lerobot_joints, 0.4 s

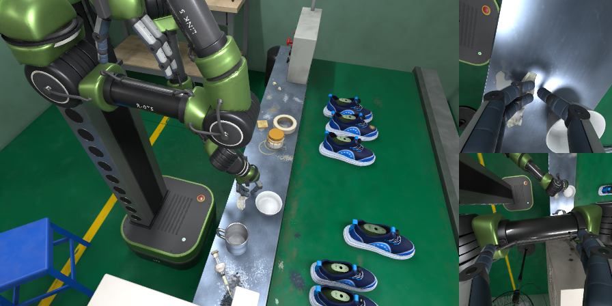R joints -1 77 130 -1 113 0, 262 -217 1399, 0 0 -100, 100 0 0, 126, tips 0 -75 146, 12 74 147, -12 74 147. L joints -45 6 90 -41 -73 -116, 478 -51 767, 12 3 -99, 96 26 12, 4, tips 0 11 145, 12 -10 146, -12 -10 146. Torso joints 606. Camera 573 -612 1680, -19 61 -77, 96 29 -1
{"right_j1.pos": -0.9, "right_j2.pos": 77.2, "right_j3.pos": 130.3, "right_j4.pos": -0.7, "right_j5.pos": 112.5, "right_j6.pos": 0.5, "right_grip.pos": 100, "right_thumb_x.pos": 0.0, "right_thumb_y.pos": -74.8, "right_thumb_z.pos": 145.6, "right_index_x.pos": 11.5, "right_index_y.pos": 73.6, "right_index_z.pos": 146.7, "right_middle_x.pos": -11.5, "right_middle_y.pos": 73.6, "right_middle_z.pos": 146.7, "left_j1.pos": -44.5, "left_j2.pos": 6.2, "left_j3.pos": 90.4, "left_j4.pos": -41.3, "left_j5.pos": -73.0, "left_j6.pos": -116.2, "left_grip.pos": 3, "left_thumb_x.pos": 0.0, "left_thumb_y.pos": 11.3, "left_thumb_z.pos": 145.4, "left_index_x.pos": 11.5, "left_index_y.pos": -9.6, "left_index_z.pos": 146.1, "left_middle_x.pos": -11.5, "left_middle_y.pos": -9.8, "left_middle_z.pos": 146.2, "t1.pos": 605.7}

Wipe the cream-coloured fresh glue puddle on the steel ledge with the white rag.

{"right_j1.pos": -0.9, "right_j2.pos": 77.2, "right_j3.pos": 130.2, "right_j4.pos": -0.6, "right_j5.pos": 112.6, "right_j6.pos": 0.4, "right_grip.pos": 100, "right_thumb_x.pos": 0.0, "right_thumb_y.pos": -74.8, "right_thumb_z.pos": 145.6, "right_index_x.pos": 11.5, "right_index_y.pos": 73.6, "right_index_z.pos": 146.8, "right_middle_x.pos": -11.5, "right_middle_y.pos": 73.6, "right_middle_z.pos": 146.8, "left_j1.pos": -45.7, "left_j2.pos": 7.0, "left_j3.pos": 89.2, "left_j4.pos": -41.7, "left_j5.pos": -73.5, "left_j6.pos": -115.0, "left_grip.pos": 5, "left_thumb_x.pos": 0.0, "left_thumb_y.pos": 11.3, "left_thumb_z.pos": 145.8, "left_index_x.pos": 11.5, "left_index_y.pos": -12.6, "left_index_z.pos": 148.1, "left_middle_x.pos": -11.5, "left_middle_y.pos": -12.9, "left_middle_z.pos": 148.2, "t1.pos": 605.5}
